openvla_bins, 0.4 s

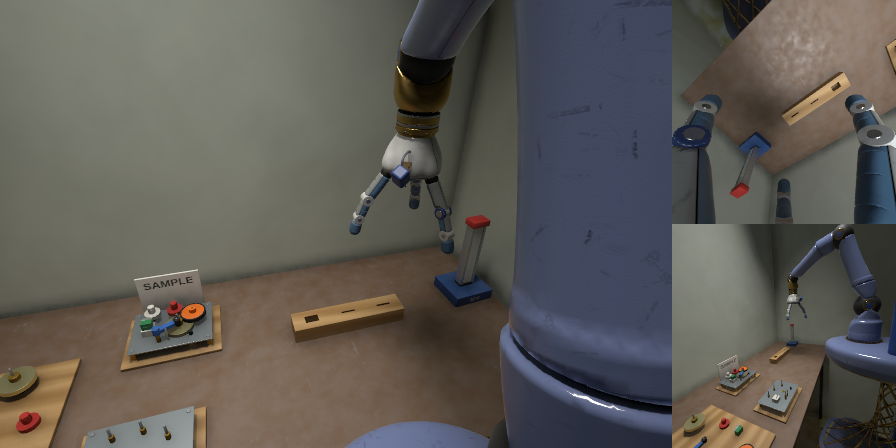R 112 -1 600, -1 87 49, -63 -39 67, 142, tips 0 -83 147, 71 41 147, -71 41 146. Base. Camera 586, 2 -87 -50

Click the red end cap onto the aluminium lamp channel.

done
